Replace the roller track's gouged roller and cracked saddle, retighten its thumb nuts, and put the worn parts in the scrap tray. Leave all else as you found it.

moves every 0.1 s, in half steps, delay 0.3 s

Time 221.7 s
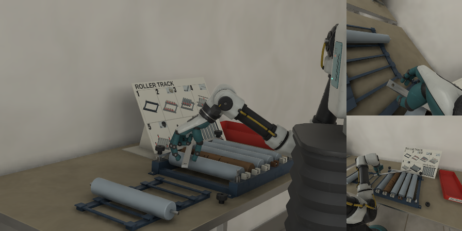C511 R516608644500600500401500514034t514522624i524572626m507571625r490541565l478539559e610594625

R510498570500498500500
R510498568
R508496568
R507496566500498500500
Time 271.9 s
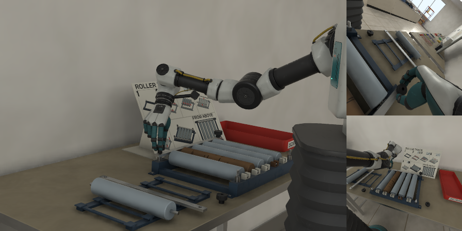C511 R495609674499600500468500405028t517525625i524567626m508568626r490543556l478542551e564555654

Rt499498500m499502500r500497504
Rr500497504l501498505
Ri500499500r500499504l501498503
R503496497500508500500r500501503l501499503
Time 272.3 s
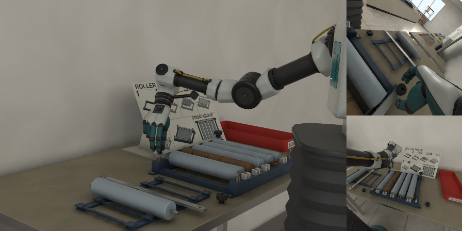C511 R494609674499600500468500405049t515514624i524579625m507578625r490542560l478541555e564555653

R501496498500524500500r500500502
R504498499502544499500r500500502l500500501
R504496499502564499500l500500501
R503496497500578500500
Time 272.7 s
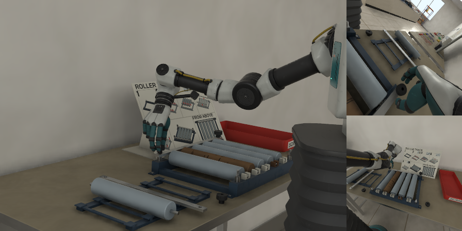C511 R495609674500600500465500406047t515515624i524578625m507578625r490541565l479539559e565556654

R503494495498582501500
R503496495498584501500
R501496496500584500500
R501498496501584502500
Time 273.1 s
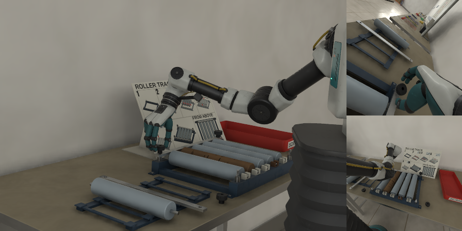C511 R495609674500600501430501429047t515515624i524578625m507578625r490540566l479539560e577567656

R501498496501584502500
R501498498500584500500
R499496498500584500500
R501496498500584500500
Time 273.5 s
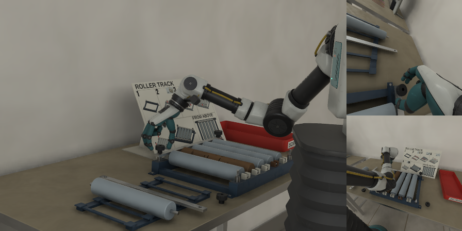C511 R495609674500600500403500477047t515515624i524578625m507578625r490540566l479539560e589576655

R501498498502584499500
R501498498501584498500
R499498498501584498500
R501498498499584498500
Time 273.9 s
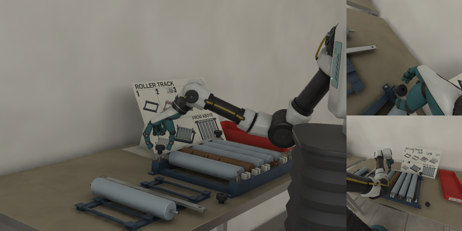C511 R495608674499600499405500531047t515515624i524578625m507578625r490540566l479539560e592582645

R501498496502584499500
R501498498502584499500
R501498498501584498500
R501498498499584498500
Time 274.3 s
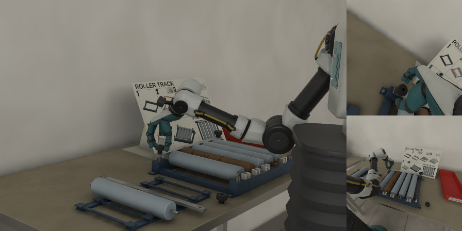C511 R495609674499600499435500576047t515515624i524578625m507578625r490540566l479539560e585585633

R501496496499584498500
R501496498499584498500
R501496498499584498500
R501496498500584500500
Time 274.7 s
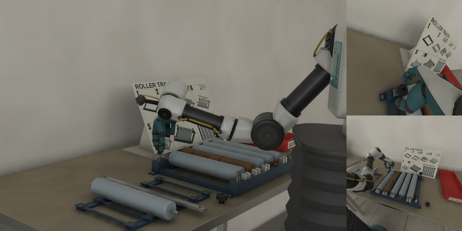C511 R495609674499600500485500599047t515515624i524578625m507578625r490540566l479539560e575581625

R503494497502584499500
R502494499502576499500
R501494498500560500500
R504496499500540500500
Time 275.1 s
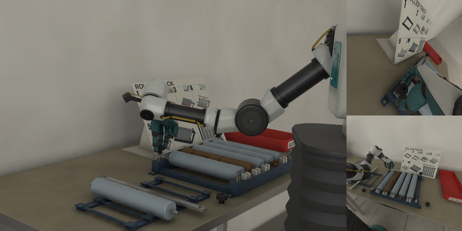C511 R495609674500600500539500592047t515515624i524578625m507578625r490540566l479539560e562570623

hold
R504496499500506500500
hold
hold
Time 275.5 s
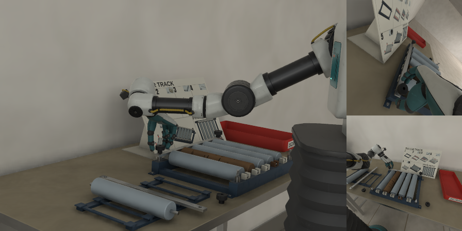C511 R495609674500600500569500572047t515515624i524578625m507578625r490540566l479539560e552557624

Rt500505500i500495500m500495500
hold
Ri500495500m500495500
Rt500504500i500495500m500495500
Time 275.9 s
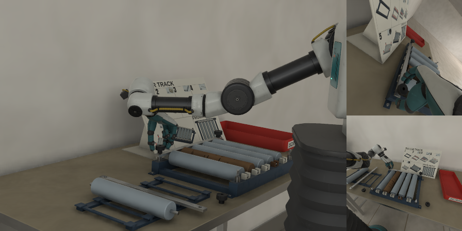C511 R495609674500600500570500571047t515515624i524578625m507578625r490540566l479539560e552556625

Ri500496500m500496500
Rt500503500i500495500m500496500
Rt500503500i500495500m500495500
Rt500503500i500495500m499500500
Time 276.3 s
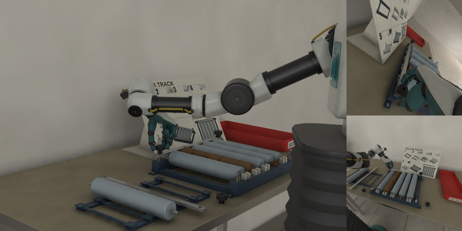C511 R495609674500600500570500571034t515521624i524571625m507571625r490540566l479539560e552556625

Rt500503500i499500500
R501496496t500504500m500501500
Ri500501500
Rt500499500i500499500
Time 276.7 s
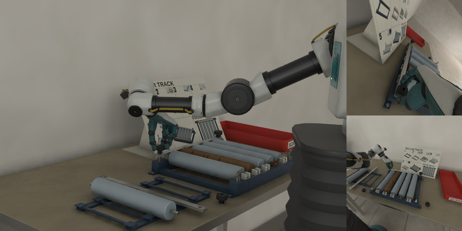C511 R495609674500600500570500571028t515524624i524566626m506569625r490540566l479539560e552556625

Rt501513497i499491498m500492498r500500499l500500499
Rt502529489i498484495m499485494r500500497l501500497
Rt504539482i497478492m499480491
Rr500500497l501501497
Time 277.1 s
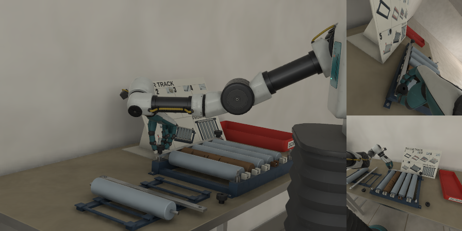C511 R495609674500600500570500571028t515526624i524568626m507570626r490540566l479539560e551556625

Rm499481492r500500497l501500497
Rl500500498
R505494497r500500497l500500498
R507494494
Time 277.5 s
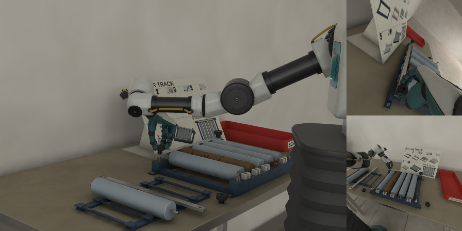C511 R495609674500600500570500571022t516529624i524566625m506568625r490540563l479540556e551556625

Rr500501497l500501498
hold
hold
R505494497500492500500t502537483r500501498l500501498
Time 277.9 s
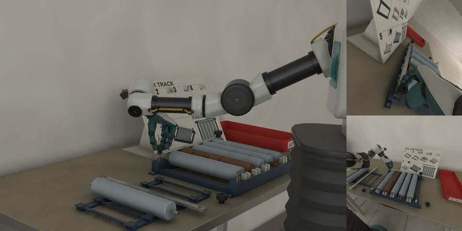C511 R495609674500600500570500572022t517530624i524566625m505568625r490540559l479540554e552556625

R505494497500484500500
R505494497500472500500
R505494497499462498500r499501499
R505494497499456498500
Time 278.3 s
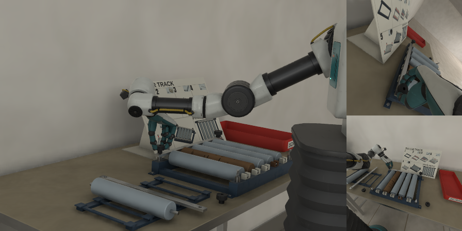C511 R495609674500600500568500574022t517530624i524566625m505567625r490541557l478541552e552557624

R505494497500456500500
R505494497500456500500
R505494497502456499500t500537483i497478493r500501500
R505494497502456499500
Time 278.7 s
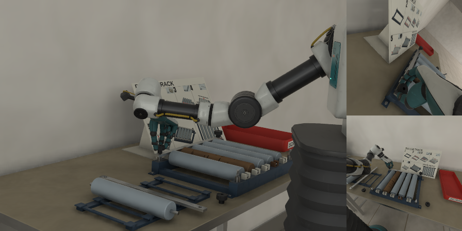C511 R495609674500600500548500588022t517530624i524566625m505567625r490542556l478541551e558565623

R505494497500456500500
R506494498500456500500
R506494498500456500500
R506496498500456500500t499536483i497478492
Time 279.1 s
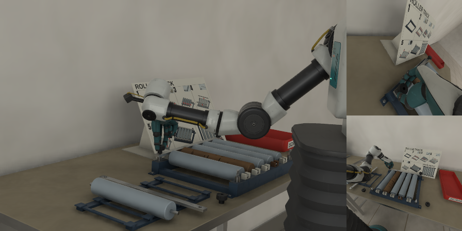C511 R495609673500600500522500598022t517530624i524566626m505567625r490543556l478541551e564572622

R506496498500456500500
R504494499500456500500
R504494499502456499500
R504494499502456499500
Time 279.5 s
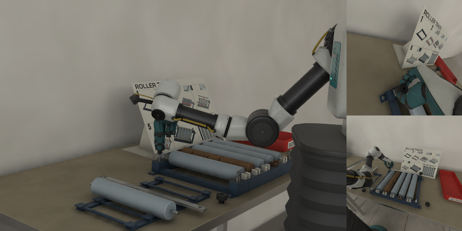C511 R495609673500600500493500600022t516530624i525566626m505567625r490543556l478541551e571578623

R506494500500456500500
R504494501500456500500
R504494501500456500500
R504494501500456500500
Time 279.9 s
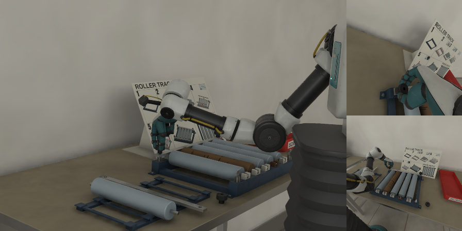C511 R495609673500600500465500594021t515530624i525565626m505568625r490543556l478541551e577582625

R504494501500456500500
R502494501502456499500
R502494501502456499500
R502494501501456502500
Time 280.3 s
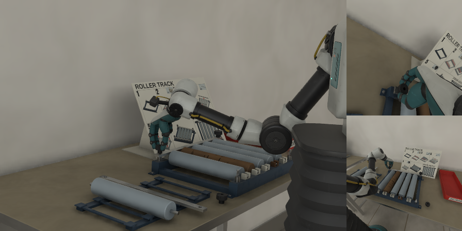C511 R495609673500600499440501580021t515530624i525564626m505568625r490543556l478541551e582584629

R503494503501456502500
R502494501500456500500
R502494501500456500500
R501494502500454500500
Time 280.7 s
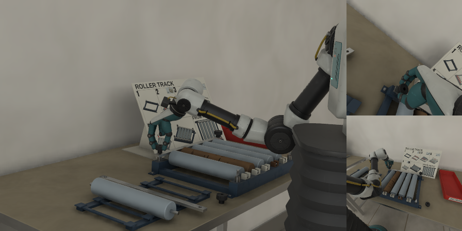C511 R495609673500600500420500560021t514529624i525564625m505568625r490543556l478541551e587585634

R501494502501454502500
R501494502501456502500
R501494504501456502500
R501494502502456499500
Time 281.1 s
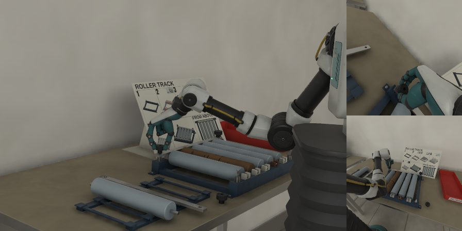C511 R495609673500600500406501534021t514529624i525563625m505567625r490543556l478541551e591584641

R499494502502456499500t503537482i496481492m501480491
R499494502500456500500
R499494502500456500500
R499494502501456502500m499482492
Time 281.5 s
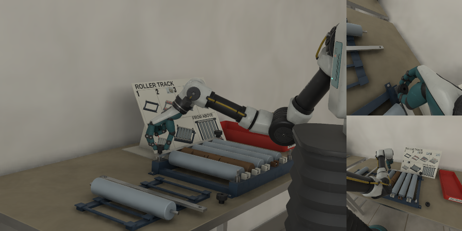C511 R495609673500600500400500507021t514529624i525563625m505568625r490543556l478541551e593581648

R499494502501456502500
R498494501501456502500
R498494501500456500500
R496494501500456500500t505538482
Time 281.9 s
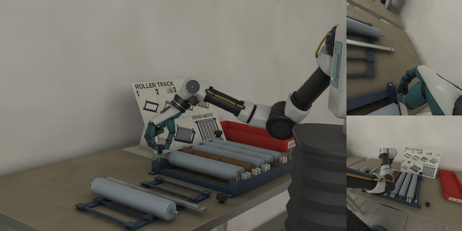C511 R496609673500600500402500478021t514528624i525563625m507567625r490543556l478541551e591578653

R496494501501456502500
R496494501501454502500
R498494499501456502500
R498494499500456500500
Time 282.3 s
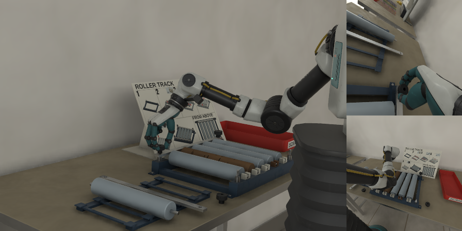C511 R496609673501600500413501451021t514528624i525563625m507567625r490543556l478541551e588574656

R498494499500456500500
R496494499500454500500
R495494497501458502500
R497494497501472502500
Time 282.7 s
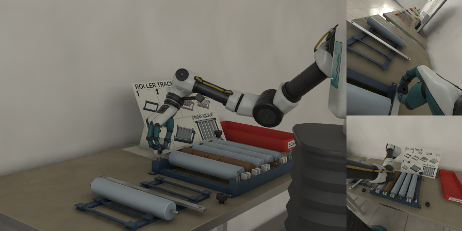C511 R496609673501600500430500429021t515528624i525563625m507567625r490543556l478541551e581569657

hold
Rt505539482
hold
hold
